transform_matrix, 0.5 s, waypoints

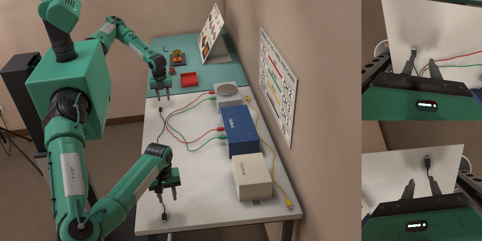R 352 -308 71, 0 0 -100, -100 -9 0, 40. L 339 375 72, 0 0 -100, 100 -8 0, 40. Base. Camera 472 -1113 983, -3 81 -58, 99 -4 -12
right matrix: 0.092 -0.996 0.001 0.352 -0.996 -0.092 0.003 -0.308 -0.003 -0.001 -1.000 0.071; gripper: 0.040
left matrix: 0.082 0.997 0.003 0.339 0.997 -0.082 0.004 0.375 0.004 0.003 -1.000 0.072; gripper: 0.040
base: 0.000 0.000 0.000

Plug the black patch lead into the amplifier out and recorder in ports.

right matrix: 0.028 -1.000 -0.005 0.330 -1.000 -0.028 0.002 -0.344 -0.003 0.005 -1.000 0.045
left matrix: -0.023 1.000 -0.001 0.313 1.000 0.023 0.003 0.370 0.003 -0.001 -1.000 0.046
